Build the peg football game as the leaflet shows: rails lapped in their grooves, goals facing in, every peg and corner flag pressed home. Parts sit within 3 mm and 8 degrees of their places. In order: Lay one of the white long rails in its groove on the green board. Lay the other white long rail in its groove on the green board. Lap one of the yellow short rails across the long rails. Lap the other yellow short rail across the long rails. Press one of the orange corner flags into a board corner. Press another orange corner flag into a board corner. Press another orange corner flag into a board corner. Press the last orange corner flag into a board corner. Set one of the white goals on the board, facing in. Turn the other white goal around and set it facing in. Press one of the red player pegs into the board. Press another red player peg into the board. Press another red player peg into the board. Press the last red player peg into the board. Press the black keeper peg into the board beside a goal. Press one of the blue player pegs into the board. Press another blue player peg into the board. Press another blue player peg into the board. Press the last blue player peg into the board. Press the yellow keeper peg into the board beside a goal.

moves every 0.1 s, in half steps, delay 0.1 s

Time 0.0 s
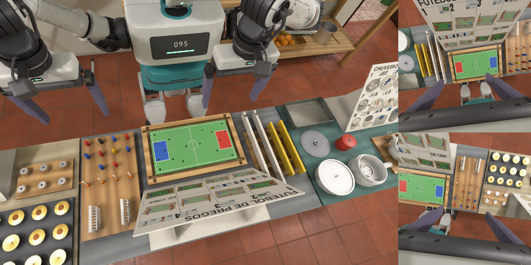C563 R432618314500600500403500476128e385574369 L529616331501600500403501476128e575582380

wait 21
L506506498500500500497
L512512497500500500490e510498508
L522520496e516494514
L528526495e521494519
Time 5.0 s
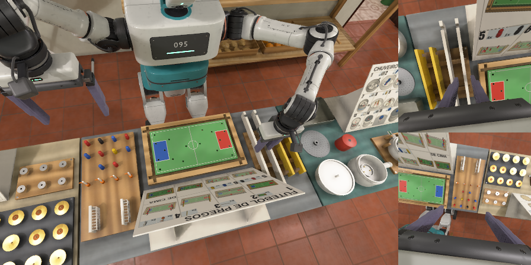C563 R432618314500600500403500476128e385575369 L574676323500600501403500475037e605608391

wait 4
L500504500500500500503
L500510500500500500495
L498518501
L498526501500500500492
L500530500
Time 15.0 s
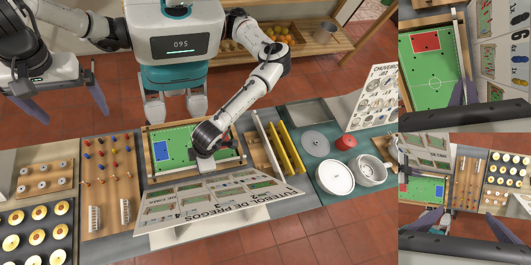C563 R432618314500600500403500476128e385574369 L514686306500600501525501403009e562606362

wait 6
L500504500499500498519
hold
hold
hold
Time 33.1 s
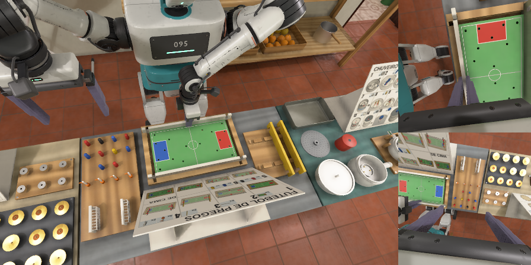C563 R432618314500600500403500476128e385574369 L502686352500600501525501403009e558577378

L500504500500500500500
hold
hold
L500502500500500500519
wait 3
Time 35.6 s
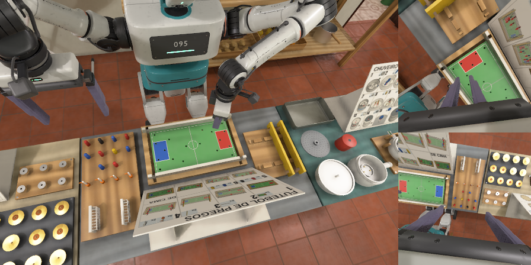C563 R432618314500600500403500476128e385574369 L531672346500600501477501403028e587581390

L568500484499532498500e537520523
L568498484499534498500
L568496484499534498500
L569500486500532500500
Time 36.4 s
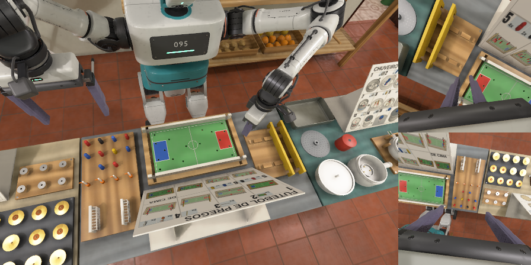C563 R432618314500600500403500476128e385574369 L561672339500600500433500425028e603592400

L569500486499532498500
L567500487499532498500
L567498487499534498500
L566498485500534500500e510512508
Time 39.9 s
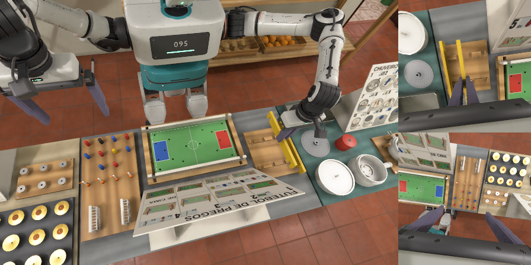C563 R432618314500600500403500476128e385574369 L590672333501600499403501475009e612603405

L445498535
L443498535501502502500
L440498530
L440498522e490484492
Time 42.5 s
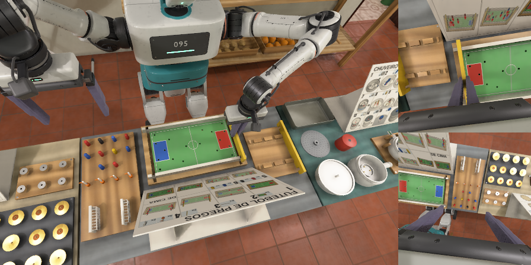C563 R432618314500600500403500476128e385574369 L548679339501600500403501476009e601598391

L500510500
L500510500
L500510500
L500510500
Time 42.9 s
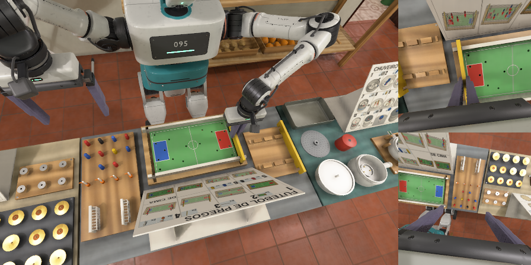C563 R432618314500600500403500476128e385574369 L548682339501600500403501476009e601599390

L500508500
L500506500
L500506500
L500508500
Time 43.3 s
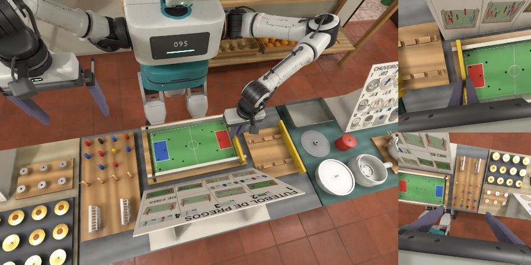C563 R432618314500600500403500476128e385574369 L549683339501600500403501476009e601599390

L500508500
L500506500
L500504500
L500506500
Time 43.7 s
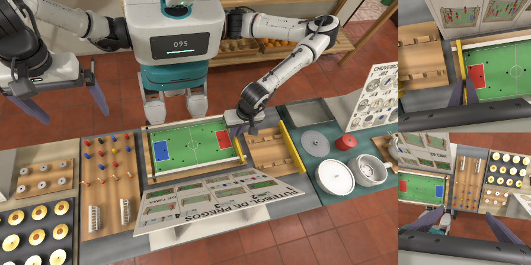C563 R432618314500600500403500476128e385574369 L549685339501600500403500476009e601600390

L500506500
L500504500
L500504500
L500504500
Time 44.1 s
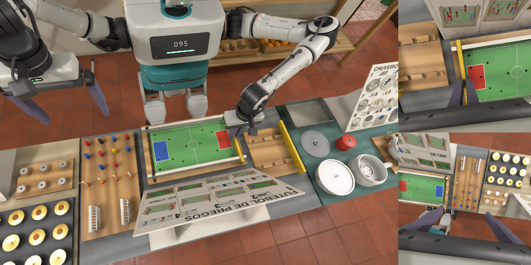C563 R432618314500600500403500476128e385574369 L549686339501600500403500476009e601601389

hold
hold
L500502500500500500519
hold
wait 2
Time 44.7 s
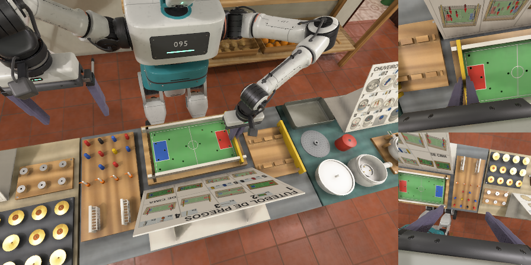C563 R432618314500600500403500476128e385574369 L549686339501600500403501476020e601601389

hold
hold
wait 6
L500492500e497490503
L500482500
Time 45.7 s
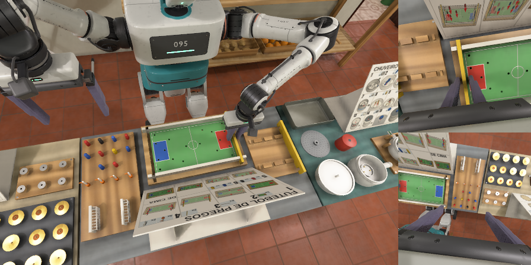C563 R432618314500600500403500476128e385574369 L549686339500600500403500476028e601601389

L500470500
L504458501
L518452499
L536452497
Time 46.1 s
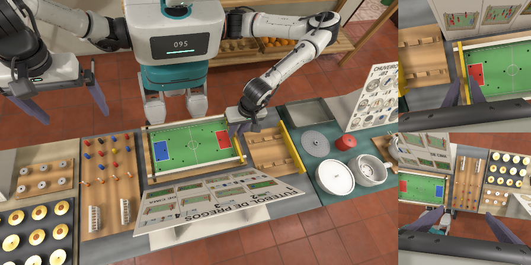C563 R432618314500600500403500476128e385574369 L549679339501600500403500476028e601598391

L557468496
L575486493e523506533
L582498491
L580498492
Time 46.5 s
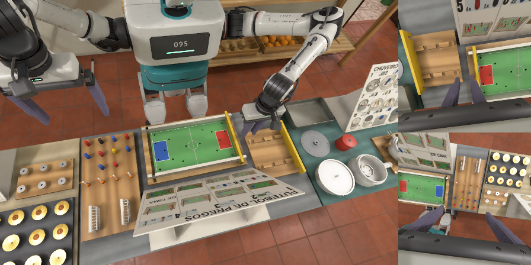C563 R432618314500600500403500476128e385575369 L563673337500600500403500476028e605598398

L580498492
L580498492
L580500492e514508521
L580500492
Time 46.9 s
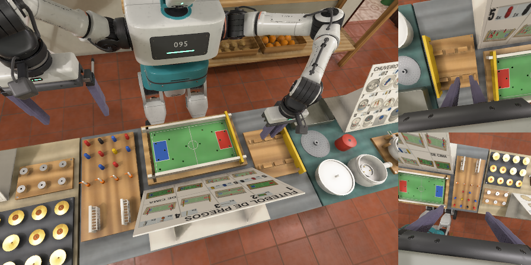C563 R432618314500600500403500476128e385574369 L583673335500600500403500476028e611602405

L580498492
L581500494
L581504494
L575512493499500498503
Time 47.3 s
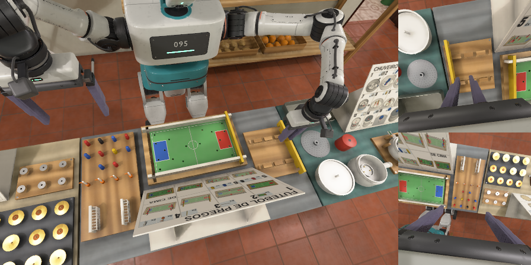C563 R432618314500600500403500476128e385574369 L598673333500600500403500476028e613604407

L550534495e504510501
L526554497
L512554497
L504546499499500498495
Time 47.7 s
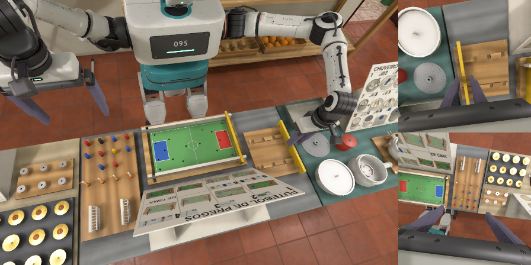C563 R432618314500600500403500476128e385574369 L608681332500600500403500476031e614608407

L499532498
L500520500
L500510500
hold
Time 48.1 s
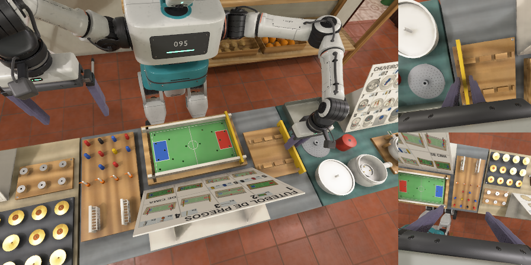C563 R432618314500600500403500476128e385574369 L608687332501600500403501476026e615610407

hold
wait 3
L500498500500500500489
L500496500500500500474
hold
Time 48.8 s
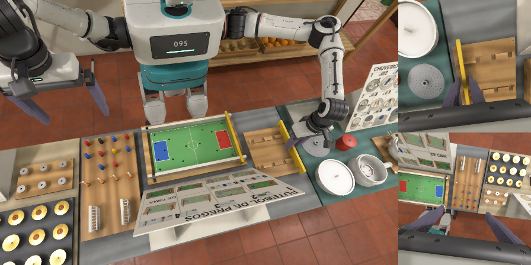C563 R432618314500600500403500476128e385574369 L608687332501600500403501476026e615610407

hold
hold
hold
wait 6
L500492500
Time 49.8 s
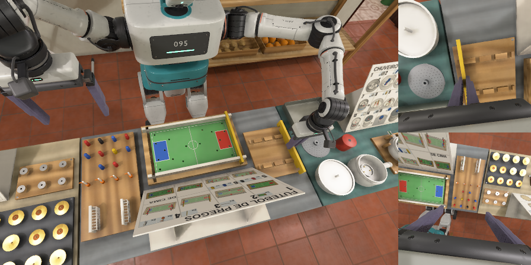C563 R432618314500600500403500476128e385574369 L608687332501600500403501476009e615610407

L500480500
L500466500
L501454502
L493442506e496476507
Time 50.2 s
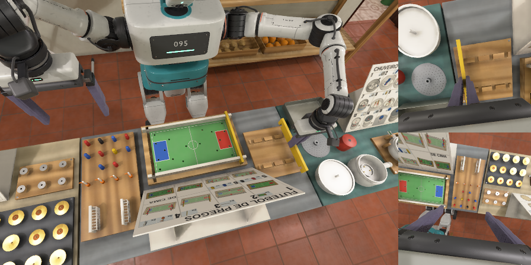C563 R432618314500600500403500476128e385574369 L608682332501600500403501476009e615609407

L481436513
L460450529
L441472544
L432488549
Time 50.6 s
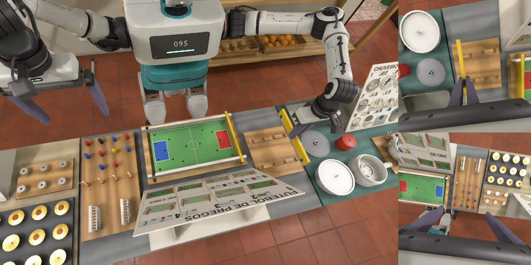C563 R432618314500600500403500476128e385574369 L602670337502600499403501476009e615605410

L430496549e505494528
L431498551
L431498551
L432498549
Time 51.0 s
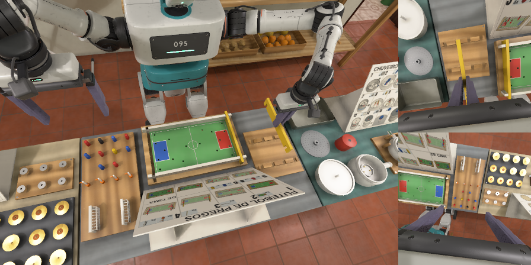C563 R432618314500600500403500476128e385574369 L587669348502600499403502476009e616604417

L437498543
L447498536
L460500529
L472500520501498502500e497492505
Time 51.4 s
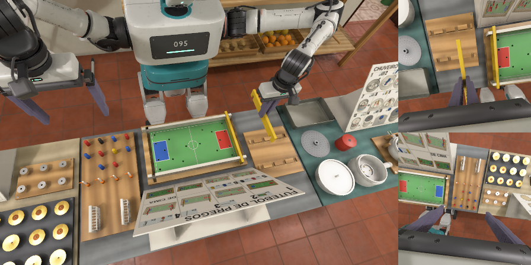C563 R432618314500600500403500476128e385574369 L575669357502600500403502476009e616604419

L483498513
L491498506
hold
hold
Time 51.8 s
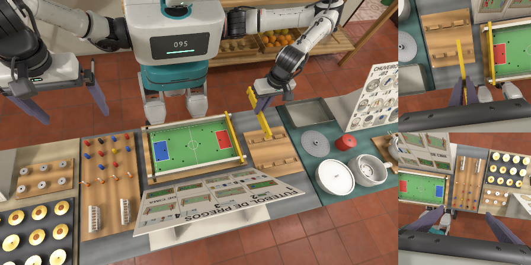C563 R432618314500600500403500476128e385575369 L571668360501600500403501475009e616603420

B501500500
B510500500
B524500500
B535500500
B535500500
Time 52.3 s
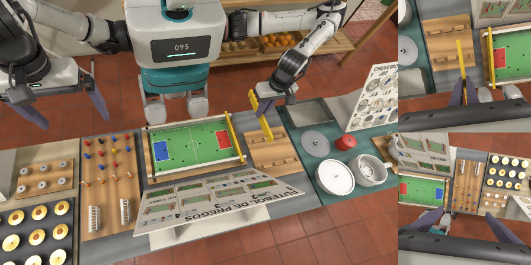C563 R434618306500600500403500476128e387574360 L574668351501600499403501475009e618603412

B525500500
hold
hold
hold
